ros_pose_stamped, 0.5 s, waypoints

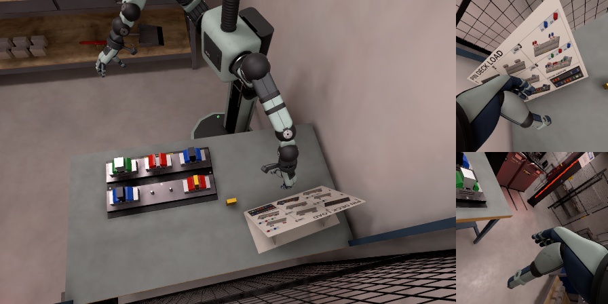R 539 -159 1178, 0 0 -100, 100 0 0, 81, tips 13 -10 103, 18 89 104, 3 90 105, -11 90 102. L 213 622 1134, 3 -34 -94, 15 -93 34, 57, tips 12 -4 104, 18 -74 106, 4 -74 105, -11 -75 102. Base. Camera 636 748 2129, -29 -30 -91, -83 56 8
right_pose: {position: {x: 0.5389, y: -0.1592, z: 1.1780}, orientation: {x: -0.707, y: -0.707, z: 0.001, w: 0.000}}
right_gripper: {position: 0.0806}
right_thumb: {thumb_x: 0.0125, thumb_y: -0.0104, thumb_z: 0.1033}
right_index: {index_x: 0.0177, index_y: 0.0890, index_z: 0.1043}
right_middle: {middle_x: 0.0033, middle_y: 0.0896, middle_z: 0.1053}
right_ring: {ring_x: -0.0105, ring_y: 0.0899, ring_z: 0.1022}
left_pose: {position: {x: 0.2132, y: 0.6224, z: 1.1340}, orientation: {x: 0.982, y: 0.078, z: 0.002, w: 0.173}}
left_gripper: {position: 0.0573}
left_thumb: {thumb_x: 0.0123, thumb_y: -0.0043, thumb_z: 0.1045}
left_index: {index_x: 0.0176, index_y: -0.0742, index_z: 0.1056}
left_middle: {middle_x: 0.0036, middle_y: -0.0742, middle_z: 0.1054}
left_ring: {ring_x: -0.0105, ring_y: -0.0752, ring_z: 0.1019}
base: {forward: 0.0000, left: 0.0000, turn_left: 0.000}

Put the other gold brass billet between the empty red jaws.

right_pose: {position: {x: 0.5390, y: -0.1585, z: 1.1782}, orientation: {x: -0.707, y: -0.707, z: 0.002, w: 0.000}}
left_pose: {position: {x: 0.2235, y: 0.5738, z: 1.0961}, orientation: {x: 0.959, y: 0.259, z: 0.021, w: 0.113}}
left_gripper: {position: 0.0574}
left_thumb: {thumb_x: 0.0123, thumb_y: -0.0042, thumb_z: 0.1045}
left_index: {index_x: 0.0175, index_y: -0.0740, index_z: 0.1055}
left_middle: {middle_x: 0.0036, middle_y: -0.0744, middle_z: 0.1054}
left_ring: {ring_x: -0.0105, ring_y: -0.0754, ring_z: 0.1018}
